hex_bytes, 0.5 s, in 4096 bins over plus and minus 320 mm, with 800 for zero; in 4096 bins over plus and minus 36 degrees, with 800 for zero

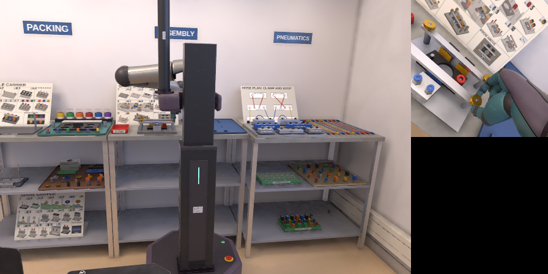R -189 387 1900, -1 100 0, -30 0 95, 8, tips 13 32 124, 16 65 125, 7 45 63, -10 43 56, -22 41 51. Base. Camera 472, 1 25 97, 100 -3 0

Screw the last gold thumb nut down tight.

7FE7FA7FA8007E9B61FFF80B7FF7FC800800800800800800800800800800800800800800800
